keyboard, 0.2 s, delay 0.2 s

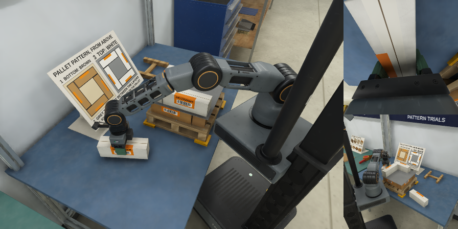R -200 726 555, 1 100 0, 7 0 100, 56. Base. Camera 791, 0 70 71, 100 0 0

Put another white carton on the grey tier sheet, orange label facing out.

> d9 r46 w5 q5 x10
